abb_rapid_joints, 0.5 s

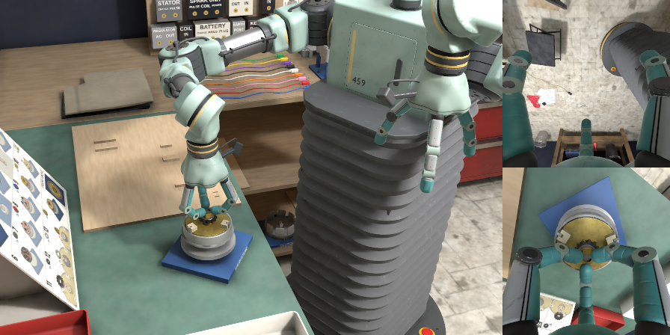R joints 81 23 -79 87 -138 121 142, 534 -100 892, -4 0 -100, 51 86 -2, 13, tips 0 -14 132, 13 8 132, -13 7 132. L joints 128 53 -99 111 -106 127 -76, 401 273 1133, 0 0 -100, 0 -100 0, 142, tips 0 82 147, 71 -41 147, -71 -41 147. Torso joints 329. Base. Camera 1159 589 1601, -62 -57 -54, -68 73 2
T_ROB_R: MoveAbsJ [80.6,23.0,-78.9,86.7,-138.5,120.9,141.9], vmax, fine, tool0;
T_ROB_R: g_MoveTo 13.3;
T_ROB_R: Set_thumb [0.0,-13.7,132.4];
T_ROB_R: Set_index [13.4,7.9,132.5];
T_ROB_R: Set_middle [-12.9,7.0,132.2];
T_ROB_L: MoveAbsJ [128.1,52.8,-99.0,110.9,-106.3,127.3,-76.0], vmax, fine, tool0;
T_ROB_L: g_MoveTo 142.1;
T_ROB_L: Set_thumb [0.0,82.0,146.6];
T_ROB_L: Set_index [71.1,-41.1,146.5];
T_ROB_L: Set_middle [-71.1,-41.1,146.5];
Set_torso [329.2];
Set_base [0.0,0.0,0.0];

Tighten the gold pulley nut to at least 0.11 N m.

T_ROB_R: MoveAbsJ [83.9,22.9,-84.7,86.7,-132.9,116.3,114.5], vmax, fine, tool0;
T_ROB_R: g_MoveTo 20.4;
T_ROB_R: Set_thumb [0.0,-18.3,132.3];
T_ROB_R: Set_index [17.3,10.2,132.7];
T_ROB_R: Set_middle [-16.4,9.4,132.4];
